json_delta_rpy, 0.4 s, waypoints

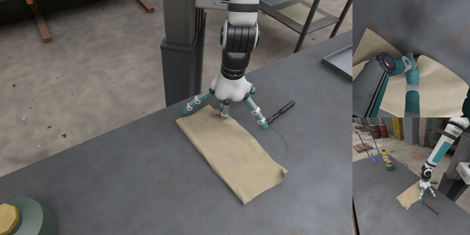R 132 -410 29, 0 0 -100, 59 -81 0, 73, tips 0 -7 145, 111 -36 130, 69 95 130, -4 9 146, -111 -36 130. Camera 144 -914 587, -20 61 -76, 96 28 -3

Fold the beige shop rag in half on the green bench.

{"arm": {"position": {"x": -26.4, "y": -3.1, "z": -1.2}, "rotation": {"roll": 0.1, "pitch": -0.1, "yaw": 6.7}, "grip": 0.37, "thumb": {"thumb_x": 0.0, "thumb_y": 5.2, "thumb_z": -3.0}, "index": {"index_x": 0.0, "index_y": -0.7, "index_z": -0.1}, "middle": {"middle_x": 0.1, "middle_y": 0.2, "middle_z": -0.2}, "ring": {"ring_x": 0.1, "ring_y": -3.9, "ring_z": -1.4}, "little": {"little_x": 0.0, "little_y": -0.8, "little_z": -0.1}}}
